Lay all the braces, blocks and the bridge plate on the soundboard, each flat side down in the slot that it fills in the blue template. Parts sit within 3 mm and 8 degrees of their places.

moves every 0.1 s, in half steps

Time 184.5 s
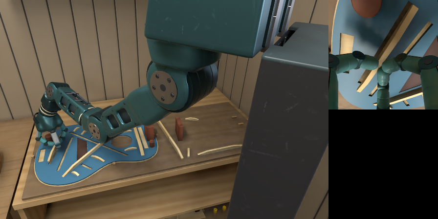C531 R395656437508600499600492506004t500483636i506504635m494504636e459602396

R500504500500500509500
R501506502
R501506502500500504500
R500508500
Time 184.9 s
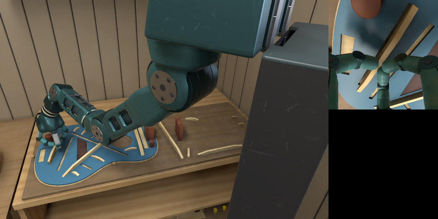C531 R395657437503600499600497506004t500483636i506504635m494504636e461604396

R500512500
R500512500
R500510500
R500510500
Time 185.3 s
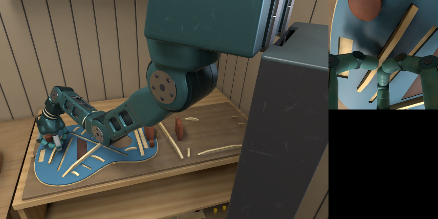C531 R395660437502600499600498506004t500483636i506504635m494504636e461605396

R500508500
hold
hold
Rt500505497i494497496m506497495
Rt500502499i498499499m502499499
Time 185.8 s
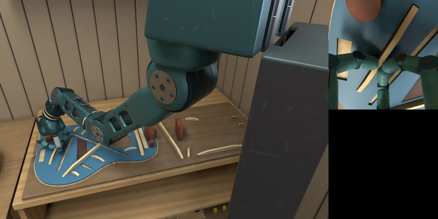C531 R395661437502600499600498506004t500483636i506504635m494504636e461605396

Rt500499500i501500500m499500500
Rt500498500i501501500m499501500
Rt500497500i502501500m498501500
Rt500497500i502501500m498501500
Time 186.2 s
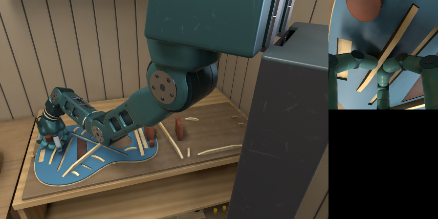C531 R395661437502600499600498506008t500481636i508505636m492504636e461605396

Rt500495500i507504500m493504500
Ri509505500m491505500
Rt500499500
Rt500502500
